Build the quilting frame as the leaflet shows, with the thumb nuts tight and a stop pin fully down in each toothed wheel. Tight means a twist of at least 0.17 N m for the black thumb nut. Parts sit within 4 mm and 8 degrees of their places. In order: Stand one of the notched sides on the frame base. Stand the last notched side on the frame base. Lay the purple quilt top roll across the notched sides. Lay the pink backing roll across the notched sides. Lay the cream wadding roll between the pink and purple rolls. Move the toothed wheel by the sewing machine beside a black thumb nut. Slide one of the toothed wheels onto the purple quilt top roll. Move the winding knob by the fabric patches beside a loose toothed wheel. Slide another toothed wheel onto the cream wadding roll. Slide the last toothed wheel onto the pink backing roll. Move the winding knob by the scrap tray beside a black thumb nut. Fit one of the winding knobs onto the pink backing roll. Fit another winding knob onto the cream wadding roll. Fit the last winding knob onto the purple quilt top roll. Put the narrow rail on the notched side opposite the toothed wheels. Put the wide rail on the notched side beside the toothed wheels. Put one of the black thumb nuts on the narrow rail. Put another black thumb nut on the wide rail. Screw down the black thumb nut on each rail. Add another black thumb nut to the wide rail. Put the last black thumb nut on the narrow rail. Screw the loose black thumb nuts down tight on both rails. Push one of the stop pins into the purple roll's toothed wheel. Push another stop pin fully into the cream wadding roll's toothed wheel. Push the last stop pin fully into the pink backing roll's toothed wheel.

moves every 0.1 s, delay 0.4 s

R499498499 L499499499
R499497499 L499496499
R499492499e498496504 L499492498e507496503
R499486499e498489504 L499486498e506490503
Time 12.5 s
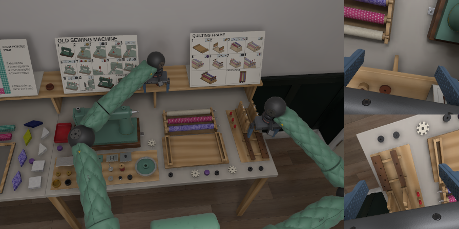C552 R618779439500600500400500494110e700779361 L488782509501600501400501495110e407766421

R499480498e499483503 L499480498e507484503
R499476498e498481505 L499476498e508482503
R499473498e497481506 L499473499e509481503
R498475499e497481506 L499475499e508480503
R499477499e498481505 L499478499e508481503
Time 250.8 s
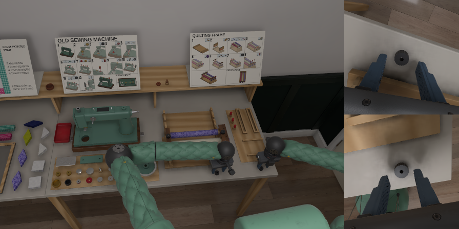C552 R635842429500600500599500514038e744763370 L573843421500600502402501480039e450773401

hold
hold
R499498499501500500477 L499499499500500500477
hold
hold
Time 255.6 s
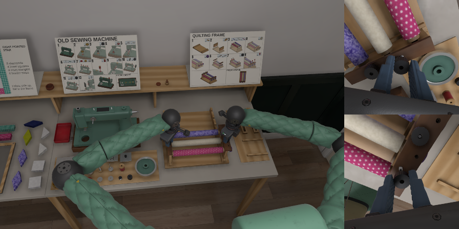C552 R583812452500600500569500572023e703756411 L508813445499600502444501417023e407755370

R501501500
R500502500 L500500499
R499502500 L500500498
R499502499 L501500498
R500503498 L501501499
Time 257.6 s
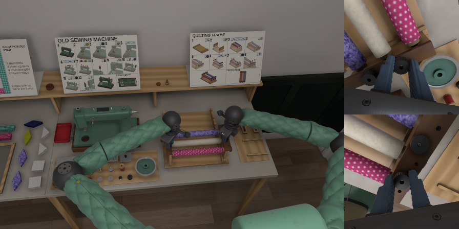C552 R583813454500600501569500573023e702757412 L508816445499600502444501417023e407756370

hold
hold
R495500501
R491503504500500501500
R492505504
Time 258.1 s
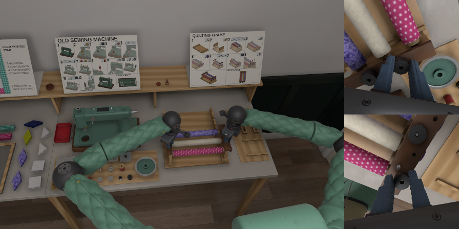C552 R585811452500600500569500573023e704755410 L508816445499600502444501417023e407756369

R496505502
R499503500
hold
R500499500
R500499501
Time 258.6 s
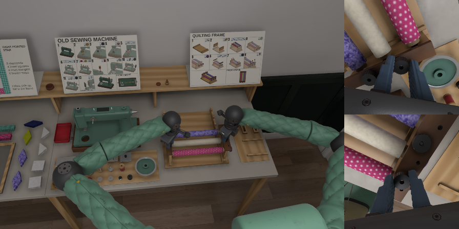C552 R582813454499600500569500573023e702756412 L508816445499600502444501417023e407756369

R500500499
hold
R500500498
R501500498
hold
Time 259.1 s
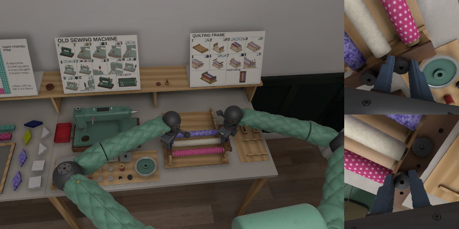C552 R581814454499600500569500572023e701757412 L508816445499600502444501417023e407756369

R501501499
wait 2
R501501499500521500500 L501499499499519501500
R501501499500543501500 L501499499499539501500
R500502499500552501500e496508501 L501499498499546500500e502496504
R500502498499553501500 L500499498499546500500
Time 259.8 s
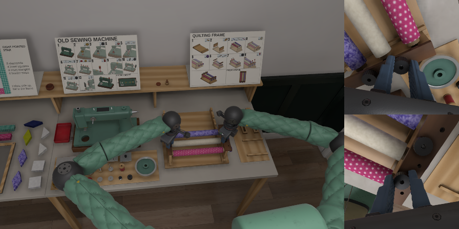C552 R581814454499600500569500573023e701757412 L508816445499600502444501417023e407756369

R500501498499554501500 L500499498499546500500
R500500499500554501500 L501499499499546500500
R499499499500552501500e494508502 L501498499500546500500
R499499499499552501500 L501498499500547500500
R499499499499553501500 L502498499499547500500
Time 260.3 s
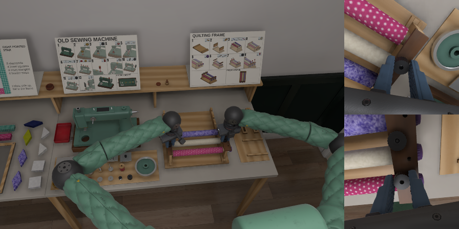C552 R581815454499600501599501512023e701759411 L508816445500600502406500466023e407754370

R499499499500553502500e496508501 L502498498499543500500
R498499500500553502500 L502498498500527499500
R498499500500549502500 L503498498500510499500
R498499500501530501500
R498499501501510501500
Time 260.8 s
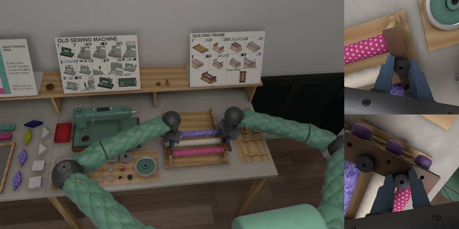C552 R581815455500600501564501423023e701763411 L507816445500600501413500549023e407753370

hold
hold
R498500501501500502514 L503498498500500499515
R498500501501500502513 L503498498500500499513
hold
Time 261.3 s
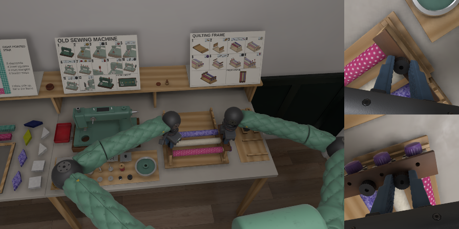C552 R582815455500600501503501400023e701765411 L507816445500600501428500569023e407753370

hold
R500498499500497500500 L500499499500497500500e505499505
R501497498501479500500 L500498499500479500500e505500505
R501498498501458500500 L500498499500458500500
R500499499500448500500 L500499498500448500500
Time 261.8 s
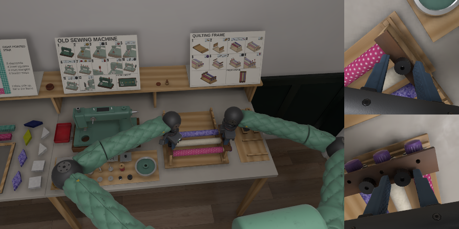C552 R581815456499600501502501400036e701765411 L507816445501600501428500569038e407753370

R499498500500446500500 L500498499501446500500
R500499499501446499500e497494503 L500499499501446500500e503504504
R501499498501445499500 L501500499500444500500
R501498498501445500500 L501499499500445500500
R501498499500444500500 L501498499501444500500
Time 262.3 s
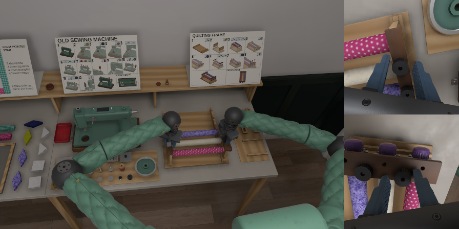C552 R581815455499600501552502415036e701763411 L507816445501600501403501524036e407753370

R501498499501445499500 L500498499501445500500
R500499499501445499500e496494503 L500498500501444500500e504505504
R500499499500446499500 L500499500500446500500
R500499499500445500500 L501499499500445500500
R500499499500445500500 L501499498500444500500e504505504
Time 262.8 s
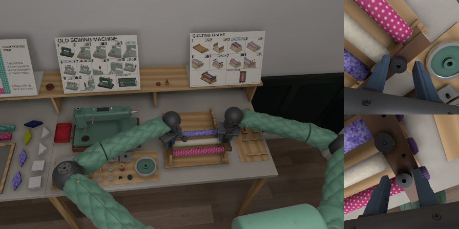C552 R581815454499600500600501499036e701760411 L508816444499600502428501430036e407755369

R501498500501446500500 L501498499501446501500
R501498500501444499500e496495503 L501498499501444501500
R500498499501445499500 L502499499501445500500
R499498499500445499500 L501499499501445500500
R501499499500445499500 L500499499500445500500
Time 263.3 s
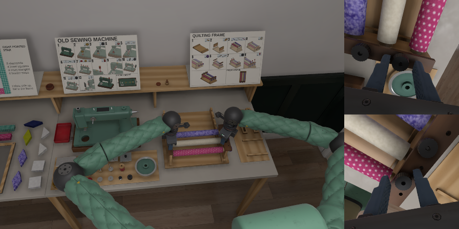C552 R581816454499600500562500579036e701757412 L509816445498600500513501401036e408757369

R501498500500445500500 L501499499500444500500
R501498499500446500500e497496502 L501499499501446500500e505507504
R501498499501445500500 L501499499501446501500
R500498499501445499500 L500499499501445500500
R500499499501445499500 L501499499500444500500e503505503
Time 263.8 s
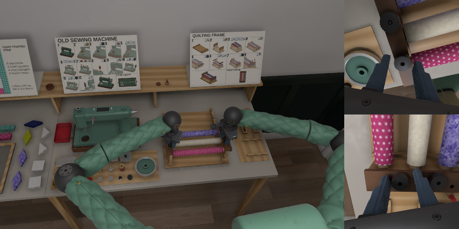C552 R583815454500600501455499589036e701754412 L509816446498600498595502470036e408760369

R500499499500445499500 L501499499500445500500
R501499499500446499500e498496502 L501498499500446500500
R501498499500444500500 L501498499501444500500
R501498499501445499500 L501498499501444501500
R500499499501449499500 L501498499500448501500
